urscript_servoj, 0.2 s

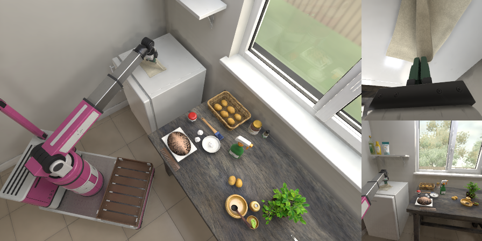R joints -63 103 188 205 5 -91 -112, 355 852 98, 2 21 -98, 7 97 21, 2. Camera 771 -252 1200, -9 49 -87, 98 18 0
servoj([-1.1016, 1.7962, 0.188, 0.205, 0.0793, -1.5928, -1.9570])
rq_move(248)

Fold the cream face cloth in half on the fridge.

servoj([-1.0851, 1.7950, 0.178, 0.195, 0.1350, -1.5508, -2.0736])
rq_move(245)
